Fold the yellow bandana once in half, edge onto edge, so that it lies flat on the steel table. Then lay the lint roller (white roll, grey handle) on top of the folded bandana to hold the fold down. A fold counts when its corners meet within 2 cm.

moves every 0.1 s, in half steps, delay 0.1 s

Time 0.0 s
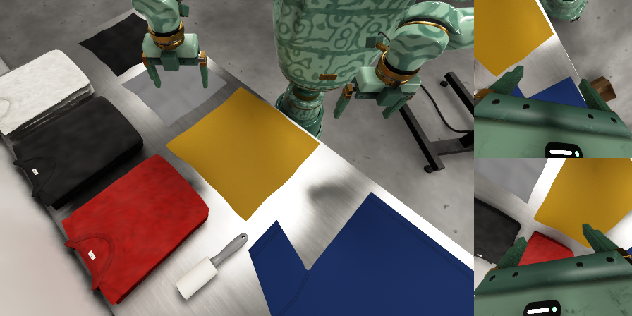C562 R459616363500600501600500500110e521525378 L570617341500600500600500501110e641562357

hold
R500504500e508514489 L500504500
R500514500e521544471 L500514500e500496502
R502528500e529572458 L500530500e498500502
R502542498e528588454 L500542498e498510500
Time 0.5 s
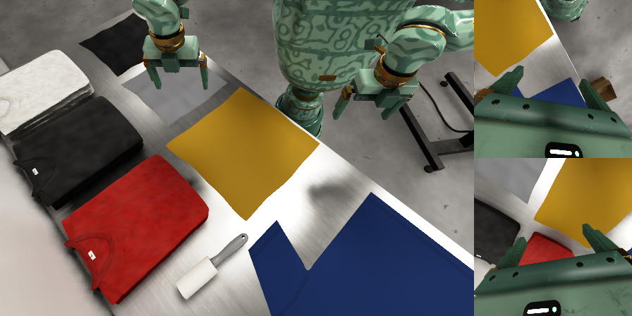C562 R459618363500600501600500500110e522529376 L570620341500600500600500501110e641562357

R500552498e524598451 L502552500e499522496
R500550500e517588460 L502548500e499526494
R500542500e511576469 L500540500502500500500e499528494
R500540500e508570473 L500538502e499528494
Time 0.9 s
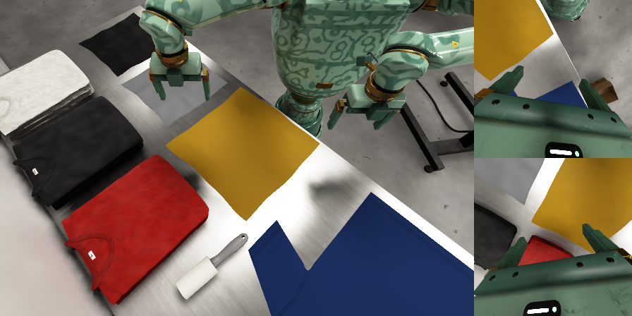C562 R459628363500600501600500500110e528548366 L571630340500600500600500501110e641566356

R500542500e508570473 L500540502e499530492
R500540502e506566475 L500538500e499528492
R500534502e506562477 L500536500e499526494
R500532502e505558479 L500534502e501526494
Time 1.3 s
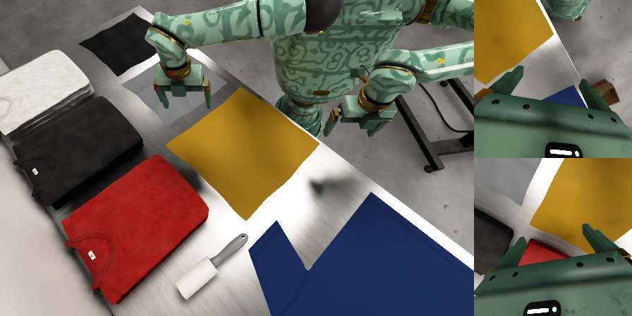C562 R459636362500600501600500500110e529562361 L570638340500600501600500501110e641572355

R500536502e503562478 L502534502e501528492
R500542500e502572474 L502540500e499530492
R502546500e503582470 L500544500e499532492
R502542502e501584468 L500542502e499530492
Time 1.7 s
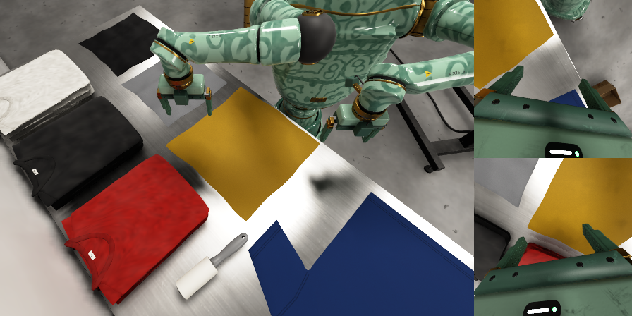C562 R459645362500600501600500500110e530576356 L571647340499600501600501501110e641578353

R500534502e499578471 L499532504498500500500e499522494
R499520504e498566475 L501518504e498512498
Re497546483 Le498500502
hold
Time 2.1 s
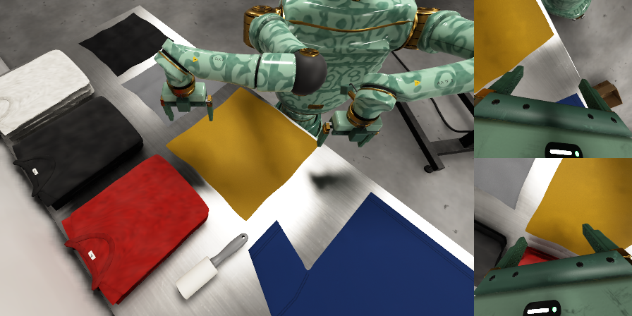C562 R459651363500600501600500500110e530594349 L571652341500600500600500501110e641582352

hold
hold
hold
R502504502498498500500 L494502499500508502500
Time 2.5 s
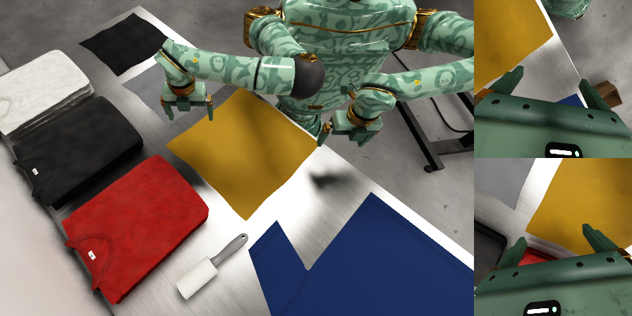C562 R459650363500600501600500500110e530594349 L571652341500600500600500501110e640582352

R503504505496494497496 L488504498497518504495
R503504509494492497500 L483506495497526508500
R503506509492492497500 L477506494496532510500
R505506509492490497500 L475506492496534510500
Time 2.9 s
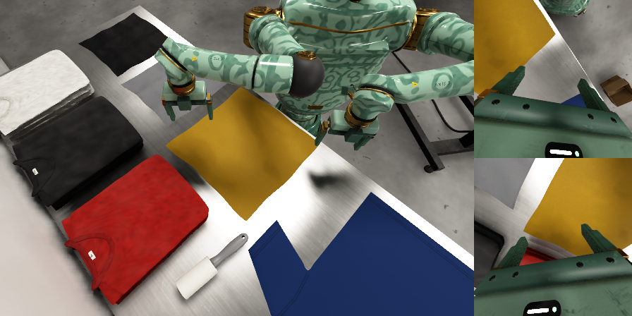C562 R459651364501600498600499504106e530593349 L568653340496600499599504487105e640585351

R506508511492488497494 L475508494494536509494
R506508513490488496500 L475508494494536509500
R506508513488488496497 L475508494496536510500
R506508513490486496500 L477506494496536510500
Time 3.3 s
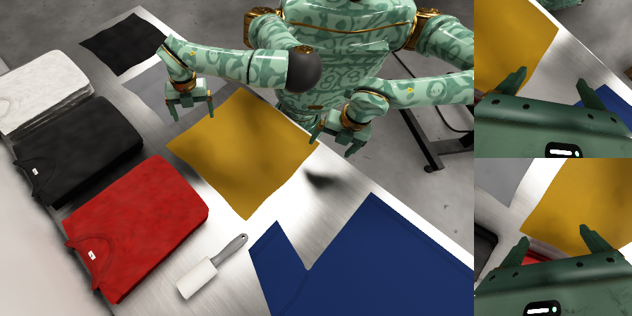C562 R460653366504600492599497513097e528590350 L562655338489599497592509461099e640591348

R506510513490486496497 L477506494494536509494
R506508513490486496500 L477508494494536509500
R508508513491486494497 L475508494496536510500
R508508513491486494500 L475506494496536512500
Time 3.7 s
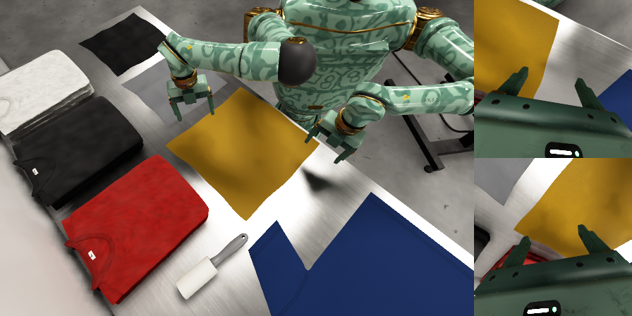C562 R462655369508599485597495523091e524586351 L557657337482598498578513438093e639598346

R506508513488486496496 L474506496496536512495
R506508513488486496500 L474506496494536509500
R506508513490488496497 L474508496494536509497
R506508513490488496500 L476508496496536510500
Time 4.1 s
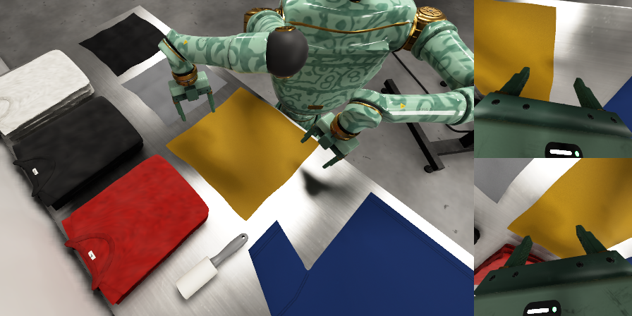C562 R463657371514597479594494533084e518581352 L552658335475597501557516420085e638605345

R508508513490486496497 L477508494496534510497
R508508515490486496500 L477506494496534510500
R508508515491486494497 L476506496494536509497
R506508513491486494500 L476506498494536509500
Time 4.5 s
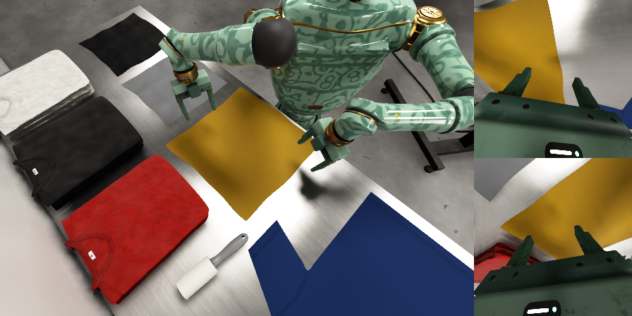C562 R465659374519595474590494543078e512577354 L547660334469595506534517407079e635612344

R506508513488486496497 L476506496496536512497
R508508513488486496500 L476506496496536512500
R508508513490486496497 L476506496494536509497
R508508515490486496500 L476506496494536509500
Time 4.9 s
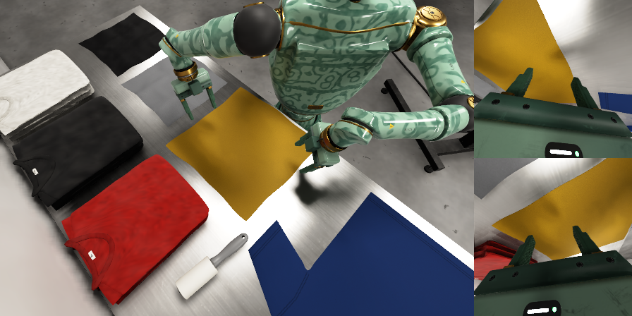C562 R466661376525592469585495553072e504573357 L542661333465593512507515401073e632618344

R508508515490488496496 L476506496496536510497
R508508515491488494500 L478508497496536510500
R506508513491486494497 L476506496494534509497
R506508513490486496500 L476506496494534509500
